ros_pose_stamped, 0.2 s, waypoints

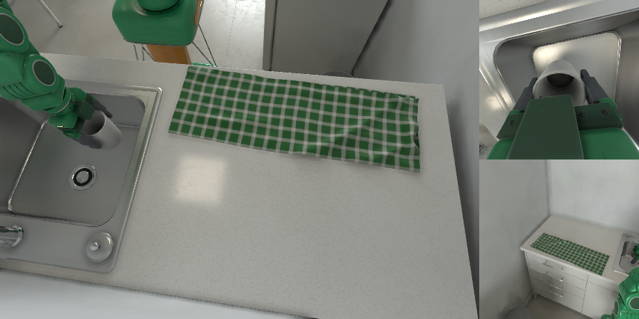R 51 -584 939, 17 0 -99, -1 -100 0, 82. Camera 491 -854 1564, -9 34 -93, 99 13 -5
pose: {position: {x: 0.0505, y: -0.5836, z: 0.9390}, orientation: {x: 0.996, y: -0.004, z: 0.086, w: 0.001}}
gripper: {position: 0.0815}

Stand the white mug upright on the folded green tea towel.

pose: {position: {x: 0.0479, y: -0.5833, z: 0.9924}, orientation: {x: 0.996, y: -0.004, z: 0.086, w: -0.001}}
gripper: {position: 0.0650}
